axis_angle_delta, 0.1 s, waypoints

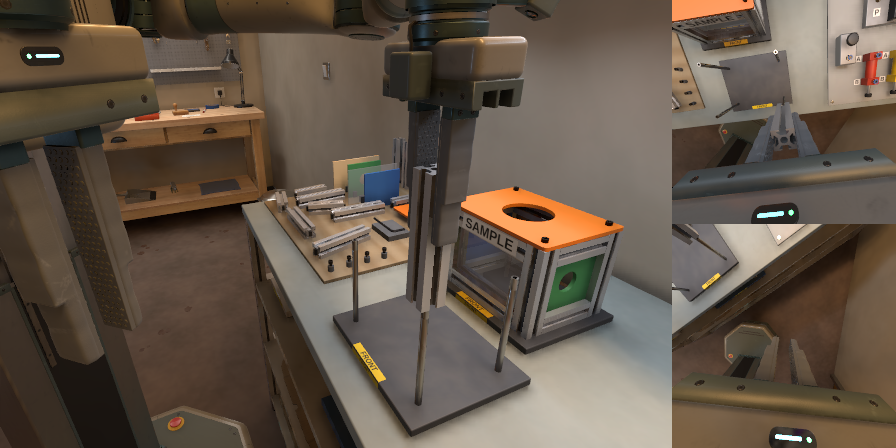R 466 -281 273, 0 0 -100, 0 -100 0, 20. L 646 -54 262, 0 0 -100, 66 -75 0, 30. Base. Camera 671 -416 422, -30 86 -41, 95 32 -3

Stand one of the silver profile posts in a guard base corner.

right position: 0.0 -0.1 0.0; rotation: -0.39 0.87 -0.30 0.2
left position: 0.0 0.0 -1.0; rotation: -0.03 -0.17 -0.98 0.6; gripper: 1.8
base: 0.0 0.0 -0.1
